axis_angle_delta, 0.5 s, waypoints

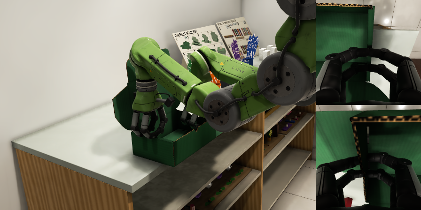R 559 -97 827, 23 -5 -97, -4 100 -6, 0, tips 16 -10 128, 18 4 129, -18 2 127, -18 -13 129. L 552 136 877, 1 -1 -100, -4 100 -1, 0, tips 18 5 129, 18 -4 129, -18 -5 130, -18 5 130. Base. Camera -118 853 1297, 63 -71 -31, -76 -64 -7

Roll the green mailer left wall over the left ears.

right position: 0.1 0.0 -0.4; rotation: -0.85 0.42 0.32 0.5; thumb: 0.4 1.6 -1.3; index: -0.6 -2.6 -2.7; middle: -0.6 -2.3 -2.3; ring: -0.6 2.7 -2.2
left position: 0.1 0.2 1.5; rotation: 0.06 1.00 0.07 0.6; thumb: 0.0 -1.8 -1.4; index: 0.0 2.8 -2.3; middle: 0.0 2.8 -2.4; ring: 0.0 -2.8 -2.5
base: 0.0 0.0 0.0
